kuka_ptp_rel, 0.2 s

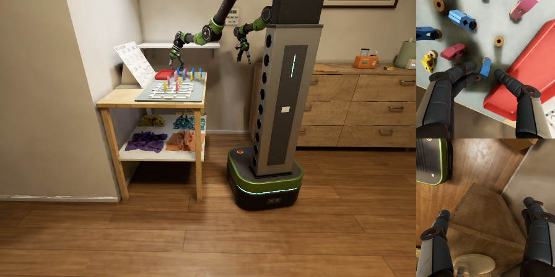R joints -23 54 22 -1 -116 4, 618 1 867, 2 -6 -100, 94 35 0, 126, tips 0 -75 146, 12 74 147, -12 74 147. L joints 32 33 56 -32 -78 -106, 563 569 826, 2 -11 -99, -21 97 -11, 30, tips 0 24 145, 12 -23 146, -12 -23 147. Torso joints 657. Base. Camera -1268 636 1188, 87 -15 -48, -17 -99 0

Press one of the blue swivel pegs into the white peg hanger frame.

L: PTP_REL {A1 -0.01, A2 -0.20, A3 0.32, A4 0.01, A5 -0.12, A6 -0.06}
L: GRIP(20.9)
L: SET_thumb({thumb_x 0.0, thumb_y -1.0, thumb_z 0.0})
L: SET_index({index_x 0.0, index_y 1.7, index_z 0.0})
L: SET_middle({middle_x 0.0, middle_y 1.0, middle_z 0.0})
